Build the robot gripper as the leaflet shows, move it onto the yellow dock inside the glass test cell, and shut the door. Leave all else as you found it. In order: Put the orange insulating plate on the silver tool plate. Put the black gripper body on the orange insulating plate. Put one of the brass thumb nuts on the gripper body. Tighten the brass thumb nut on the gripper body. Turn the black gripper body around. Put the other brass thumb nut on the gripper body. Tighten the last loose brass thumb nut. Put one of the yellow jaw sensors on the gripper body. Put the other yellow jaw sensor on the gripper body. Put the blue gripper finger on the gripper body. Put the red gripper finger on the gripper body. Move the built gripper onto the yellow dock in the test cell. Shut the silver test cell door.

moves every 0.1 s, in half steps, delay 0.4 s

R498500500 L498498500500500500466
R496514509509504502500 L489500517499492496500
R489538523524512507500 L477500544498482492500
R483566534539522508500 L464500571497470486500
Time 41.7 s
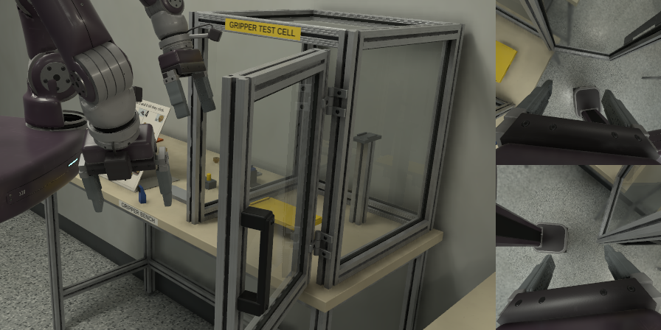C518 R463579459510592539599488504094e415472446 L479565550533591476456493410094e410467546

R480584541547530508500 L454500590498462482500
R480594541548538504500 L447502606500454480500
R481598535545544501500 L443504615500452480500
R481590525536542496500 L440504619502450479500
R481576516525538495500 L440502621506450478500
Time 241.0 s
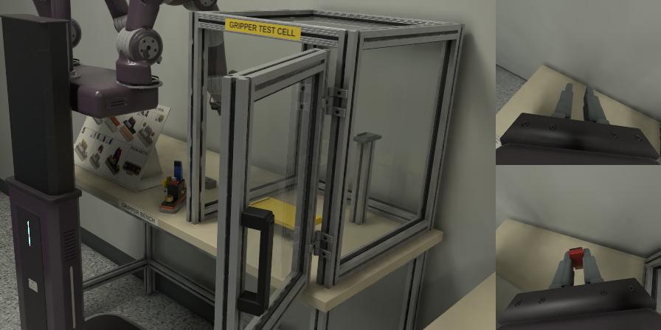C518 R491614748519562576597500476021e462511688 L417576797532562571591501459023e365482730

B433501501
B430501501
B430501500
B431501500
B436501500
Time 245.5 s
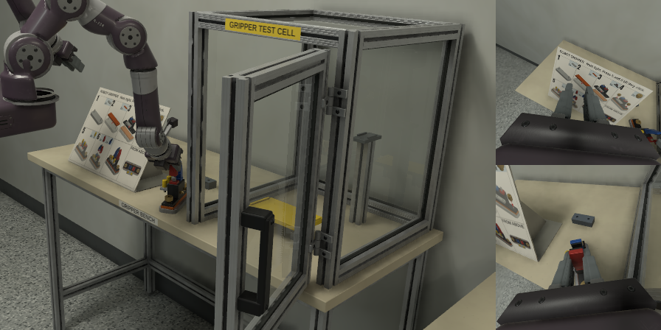C518 R453638676520561576597500475021e426535625 L364576735532562572591500459023e315482671

R498504498
R498506500
R498506500
R498508498
R498506498
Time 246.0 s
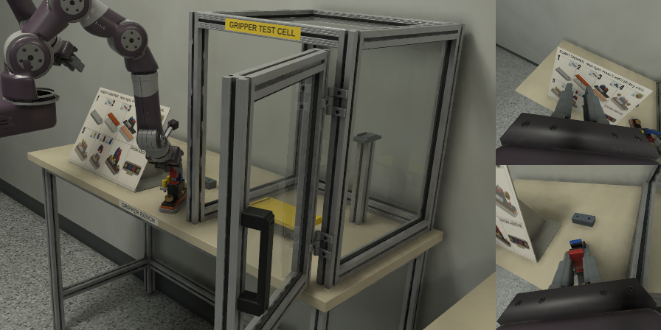C518 R453640676520561577597500475021e427537625 L364576734532562572591500459023e315482671

R498504498
hold
hold
hold
R498498498
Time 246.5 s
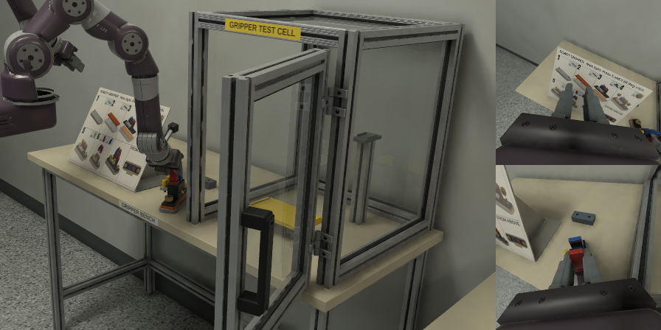C518 R453642676520561577597500475021e427539625 L364576735532562572591500459023e315482671

R498502498
R498504498
R498506498
R498510498
R498514498
R498516498
R498516498
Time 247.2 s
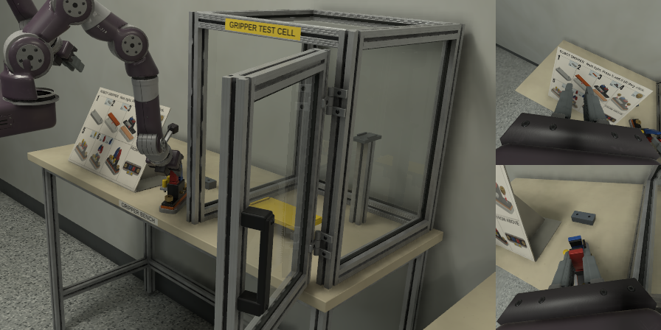C518 R453642676520561577597500475021e427540625 L364576734532562572591500459023e315482671

hold
hold
R498512498
R498508498
R498502498
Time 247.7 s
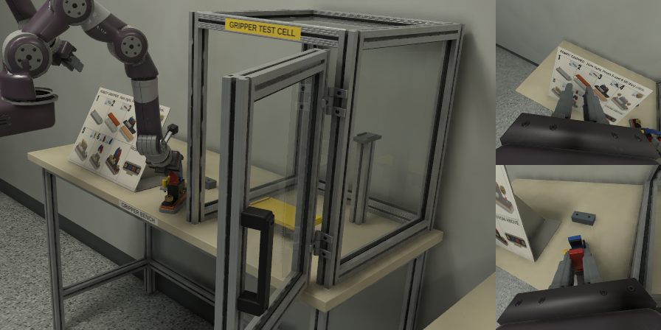C518 R453643676520560577597500476021e428541625 L363576734532562572591500459023e315482671

R498496498
R498492498
R498488498
hold
hold
hold
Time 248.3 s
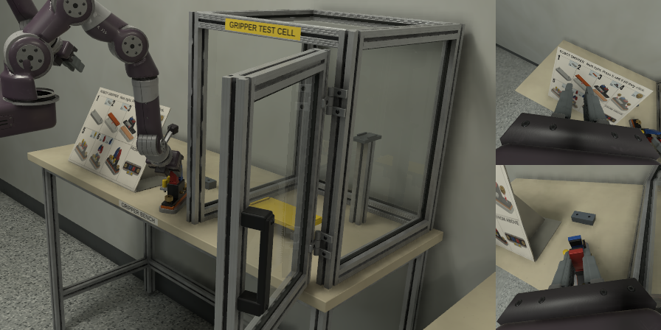C518 R453643676520561577597500475021e427540625 L364576735532562572591500459023e315482671

hold
hold
R498496498
R498498498
R498500498502500500513
hold
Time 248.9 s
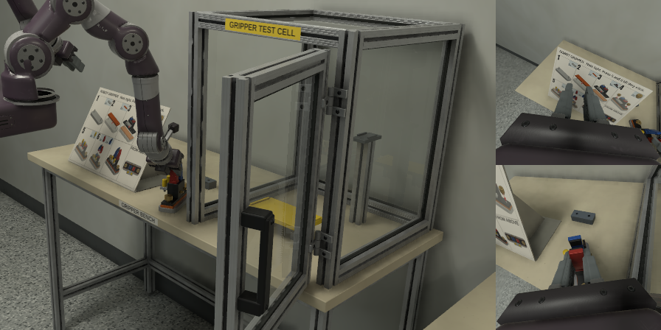C518 R453642676519562576597500475021e427538625 L364576735532562572591500459023e315482671

hold
hold
R496498499
R494486493
R495470487
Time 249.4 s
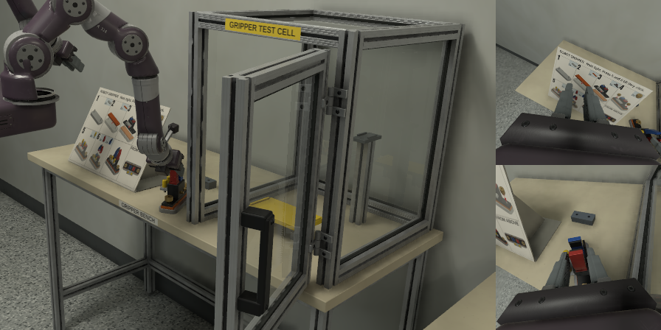C518 R453642676520561577597500475034e427539625 L364576734532562572591500459023e315482671

R493454479
R491444475
R490444472
R490452473
R494470483
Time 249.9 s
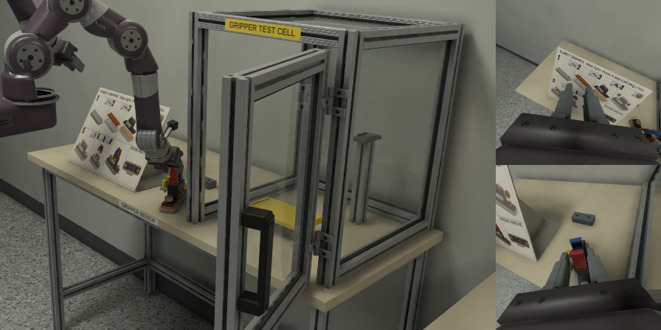C518 R452637674520561577597500475034e427534623 L364576735532562572591500459023e315482671

R497488495
hold
hold
R482486502490504512540
R464474506480512523540
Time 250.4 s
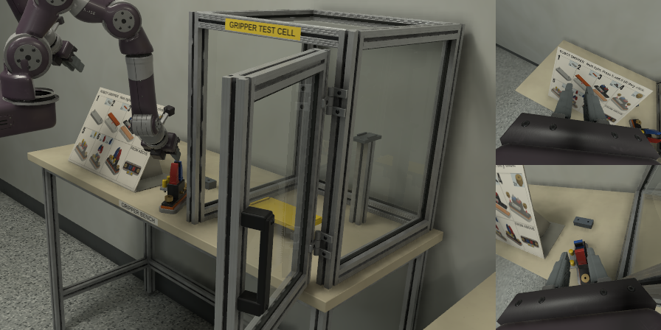C518 R451627669520561576597500475034e425525619 L364576734532562572591500459023e315482671

R450474507468520531540
R446486505459528537512
R445502502453538537500
R450514496451544529500
R458518495453546520500
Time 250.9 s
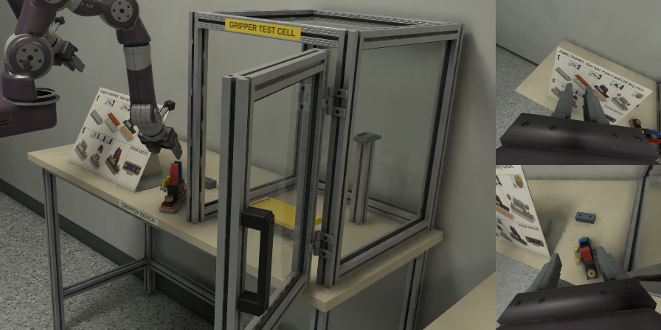C518 R445624670516573567594510467074e420515623 L364576734532562572591500459023e315482671

R468516493461540510500
R478512492472530504500
R489508494481522498500
R497508497485518495500
R502506498488520492500
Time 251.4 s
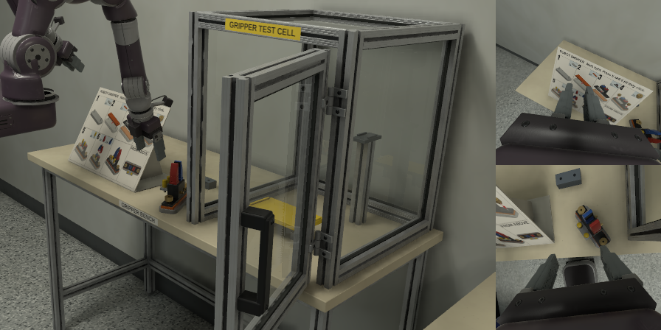C518 R434627670514595528572510431079e410507637 L364576735532562572591500459023e315482671

R504506499488524490500e467526497
R506506501487528486500
R509506502486532481500
R510504506488536474500
R508506509493540467500e470536531
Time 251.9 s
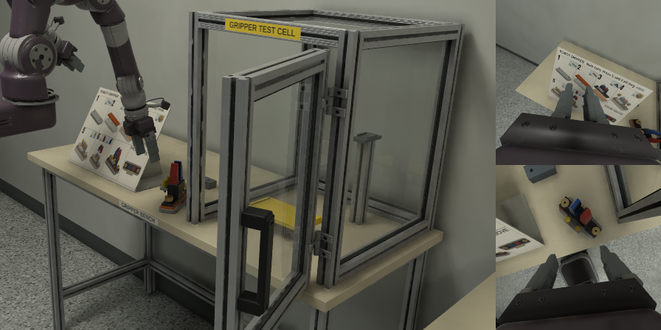C518 R433630670522597511556497418079e401512638 L364576735532562572591500459023e315482671

R511506514497544460500e473540545 Le502496502
R517508523504546452500
R520514528509544447500
R519524531517540445500
R515534530521536446500
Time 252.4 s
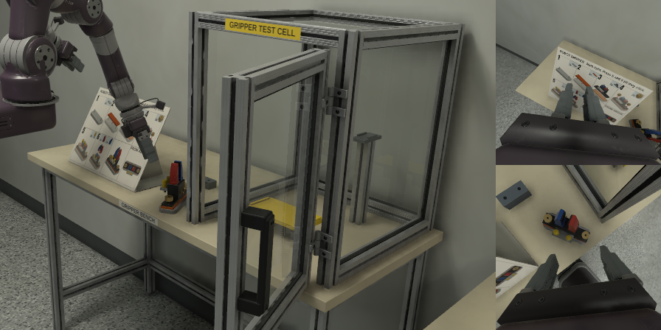C518 R436632672545589492522480405079e393522643 L364576734532562572591500459023e315482671

R518544525520528453500
R521544520519518463500
R517530511512510479500
R505512503
R500502498
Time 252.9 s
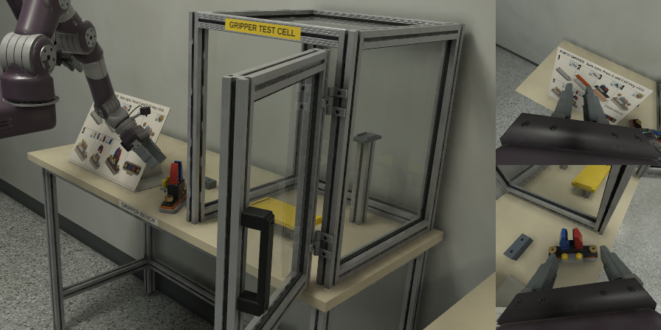C518 R441639679575563480480493402079e387545653 L364576735532562572591500459023e315482671

hold
hold
hold
hold
R502500498
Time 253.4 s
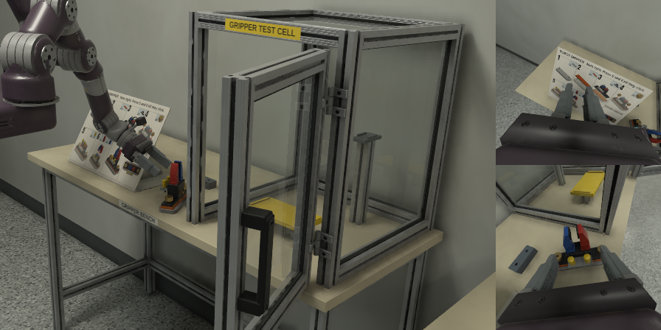C518 R443643681579557480475500403079e386553654 L364576735532562572591500459023e315482671

hold
R500500498
hold
hold
R511508496
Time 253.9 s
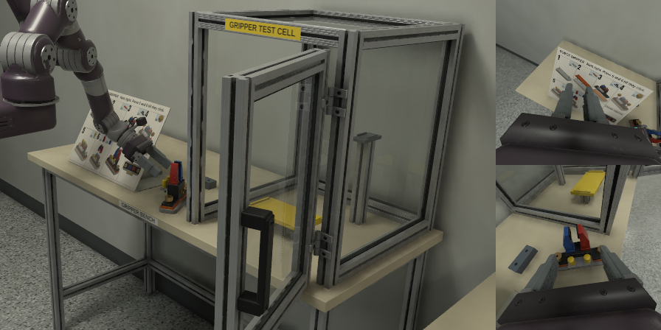C518 R443643681579557480475500403079e387553654 L364576735532562572591500459023e315482671

R525520495
R537528492
R543532491
R547532488
R544532486
R539526490
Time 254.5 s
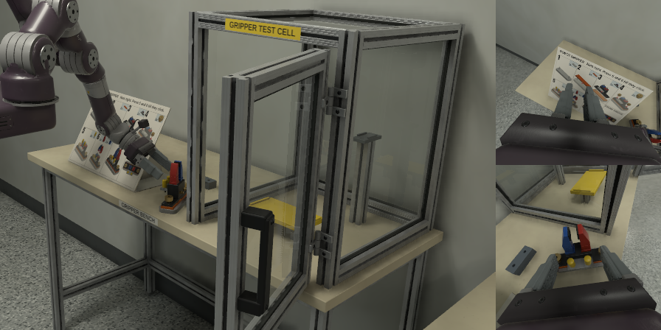C518 R447646680579557479475500403079e389557654 L364576735532562572591500459023e315482671

R533520491
R523512493
R515508493
R507502496
hold
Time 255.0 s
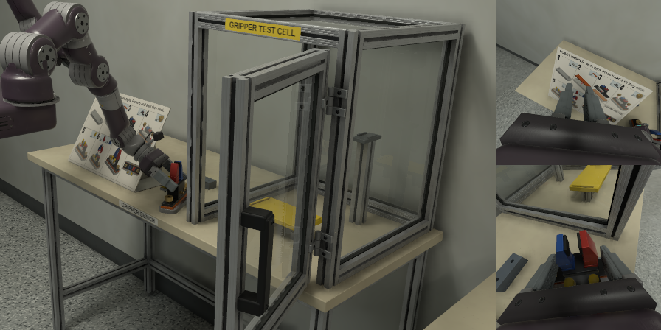C518 R458654678579557479475500403079e396565653 L364576735532562572591500459023e315482671

hold
R498498498502500500460
R500498498502500500460
R500498498500500500460
hold
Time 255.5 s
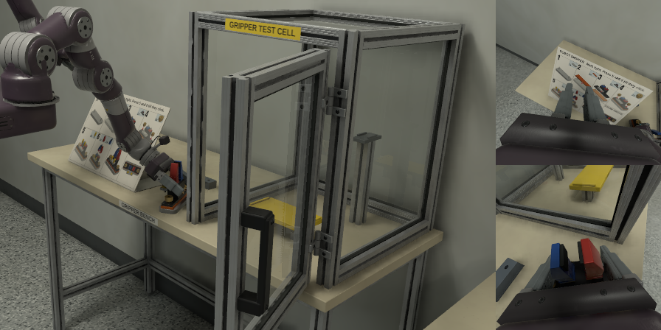C518 R461656677579557480475500403079e397566653 L364576735532562572591500459023e315482671

hold
hold
R500498498500500500460
R500498500500500500490
R500498498500500500490
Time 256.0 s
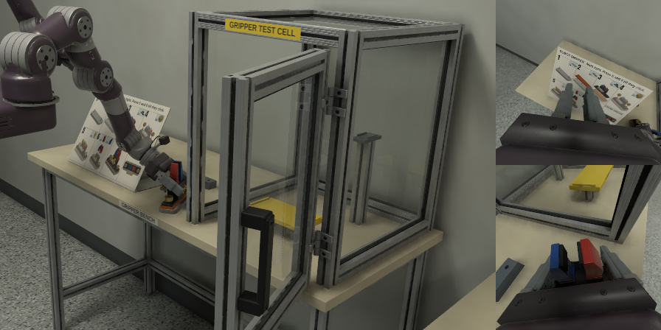C518 R461656677579557480475500403077e397566653 L364576735532562572591500459023e315482671

R500498498500500500490
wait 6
R498496498
hold
hold
hold
R495486497
R493474495
R487456497
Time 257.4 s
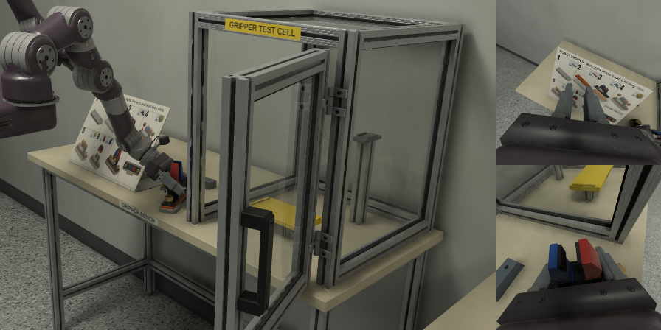C518 R461656677579557480475500403064e397566653 L364576735532562572591500459023e315482671

R476448493
R459438490502500500500
R444436487500498498500
R432438486500498498500
R423444486e460436506 Le502500500
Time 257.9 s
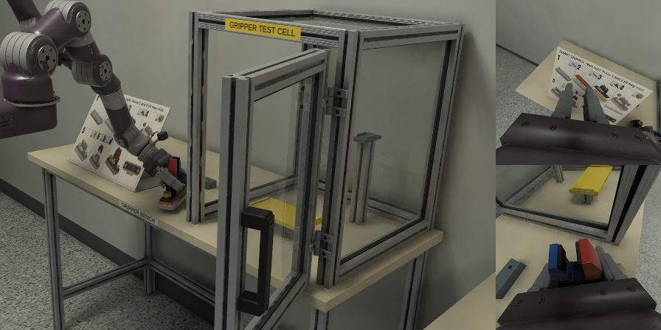C518 R458650676579558480476500403064e396559652 L364576735532562572591500459023e315482671

R417446487500498500500e458432515 Le500500502
R415446488500498498500e454434516 Le502502502
R415446484500498498500e449442503 Le502502500
R415446486e449444501 Le500500500
R417448485500498500500e449448499 Le500500500
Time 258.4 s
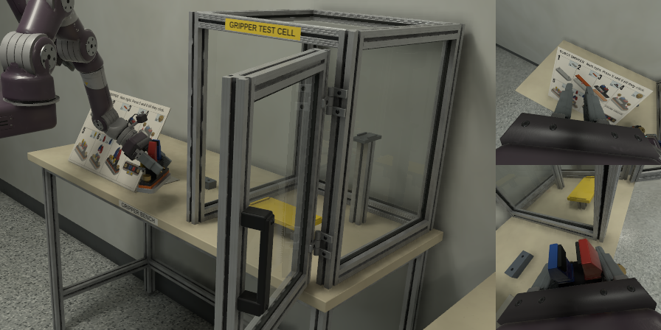C518 R440636673580558482478500402064e385542651 L364576735532562572591500459023e315482671

R423450486e451456492
R436458487500498500500e459464488 Le502498502
R449466491
R472480492
R487488497
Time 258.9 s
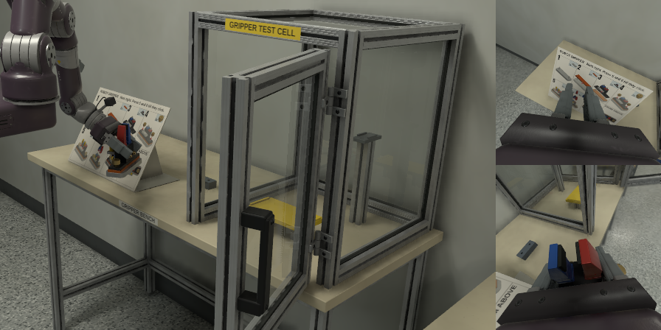C518 R419624669580558484481500402064e372527650 L364576735532562572591500459023e315482671

hold
hold
hold
hold
hold
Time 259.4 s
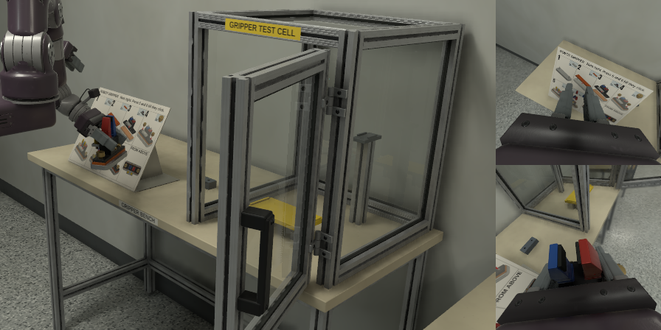C518 R412620668580557485481500402064e367524649 L364576735532562572591500459023e315482671

B499496500
B498489500
B496480500
B494473500
B492465500
B491458500
B490450500
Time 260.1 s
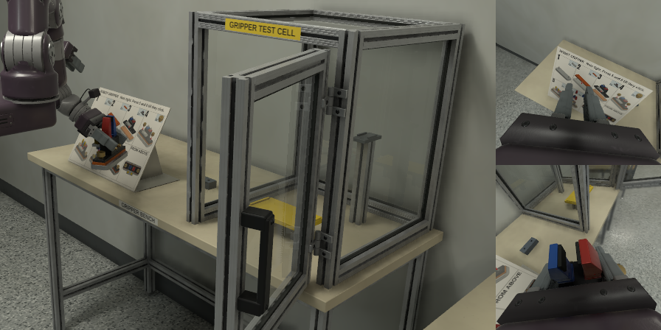C518 R413620667581557485481500402064e370524645 L365576733532562572591500459023e318482667

B489445500
B487440500
B486435500
B486433500
R499494496 B485430500
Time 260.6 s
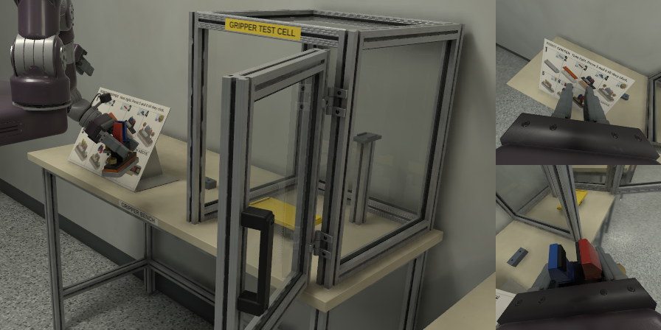C518 R427620649581557485481500402064e385524627 L379576716532562572591500459023e332482649

B485428499
B485428499
B485427500
B485428500
B485432500
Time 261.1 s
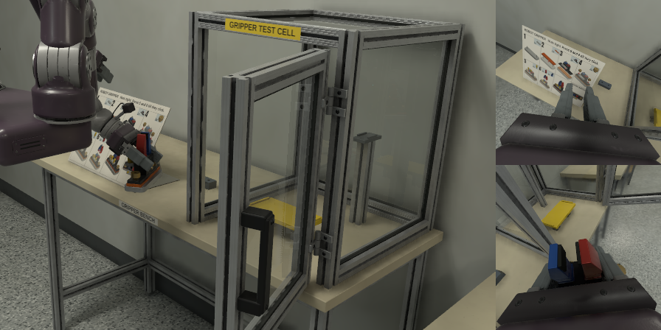C518 R449620622580557485481500402064e407524599 L401576688532562572591500459023e355482621

B486435500
B487439500
B488444500
B489450500
B491456500
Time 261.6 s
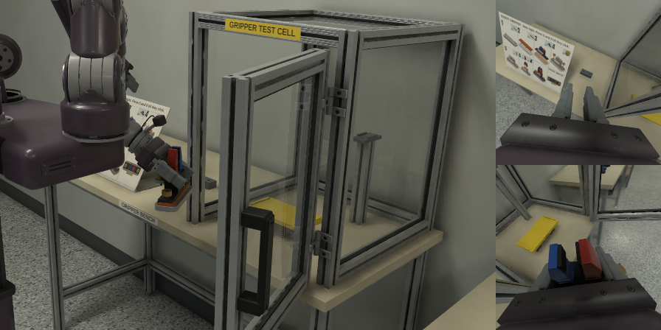C518 R474620592580558485481500402064e431524570 L426576658532562572591501459023e378482592

B493462500
B494470500
B495479500
B497487500
hold
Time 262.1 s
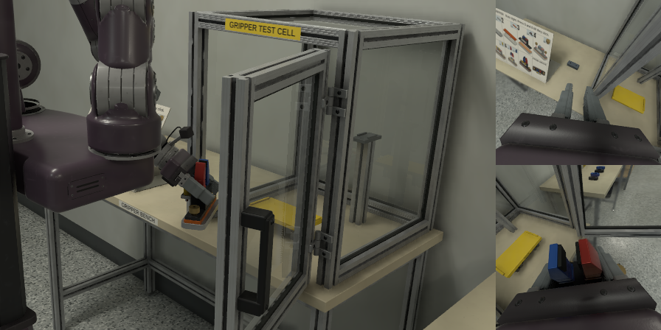C518 R491620570580558485481500402064e447524550 L443576637532562572591501459023e395482572

hold
hold
hold
hold
R502494498
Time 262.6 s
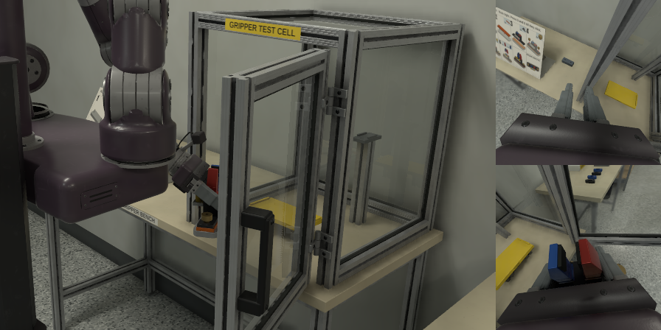C518 R496620564580558485481500402064e451524545 L448576631532562572591500459023e398482567

R510498516500492500500
R519500541500482500500
R528504562500472502500
R534504574500466502500
R540506579500464502500
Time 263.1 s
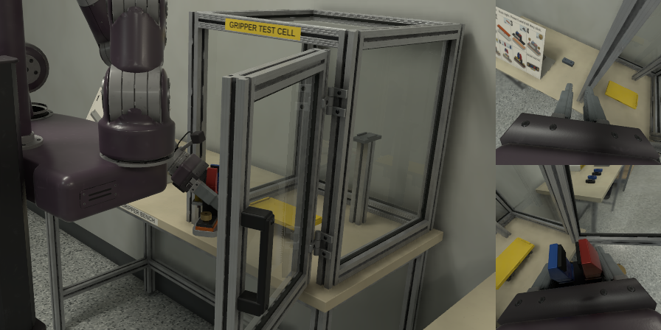C518 R496620565581557485482500402064e451524546 L447576631532562572591500459023e398482567

R540506583500462502500
R541506585500460502500
R539506588500460502500
R539504588500460502500
R539504588500460500500
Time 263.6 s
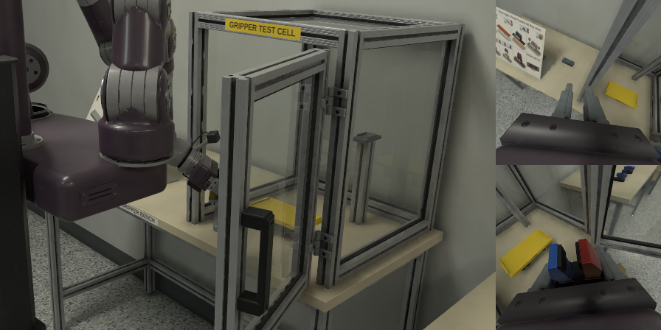C518 R505623583582557506508499400064e458528548 L447576631532562572591500459023e398482567

R538504584500460502500
R537504584498460502500
R536502582498462502500
R533500577500464500500
R528498565500468500500
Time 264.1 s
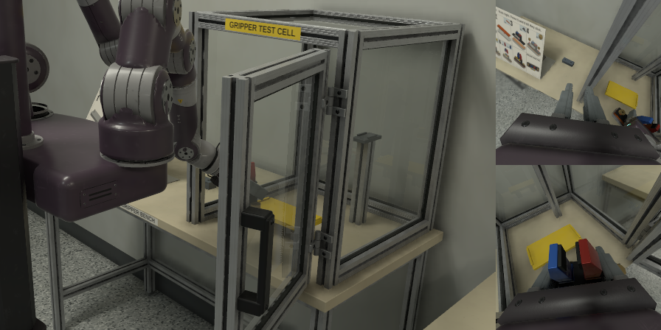C518 R517627605575557534541499409064e467535550 L447576631532562572591500459023e398482567

R521496549500476500500
R512492526500486500500
hold
hold
hold
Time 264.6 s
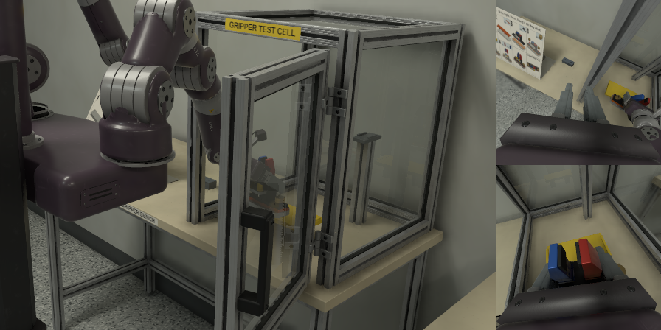C518 R527630625561557554567498426064e476543552 L447576631532562572591500459023e398482567

hold
hold
R498492498
R498492498
hold
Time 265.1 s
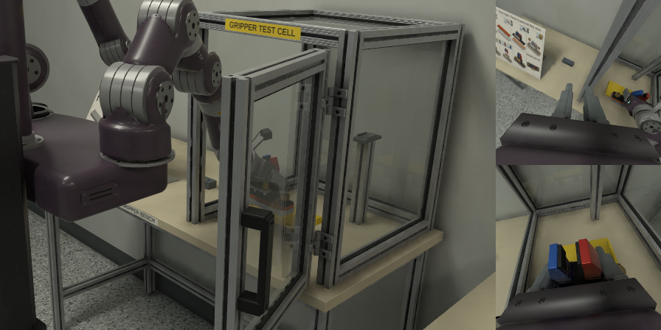C518 R528629627559557557570498429064e477543552 L447576631532562572591500459023e398482567

hold
R506494507
R516498517
R526502525
R529502529500498502500
R529502531
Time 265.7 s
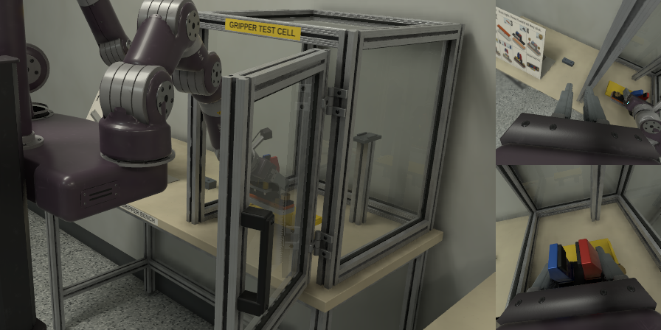C518 R528629628559557557570498429064e477544553 L447576631532562572591500459023e398482567

R529504529500498500500
R523506524
R518506519
R511508512
R505510505
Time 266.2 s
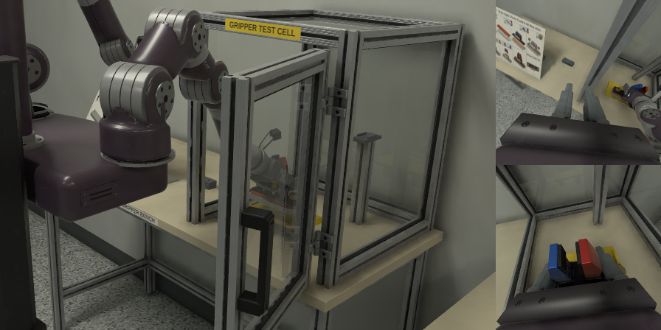C518 R536632636559557557570499429064e482551557 L447576631532562572591500459023e398482567

R500506500
R500506498
R497504497
R497502497
R497496497
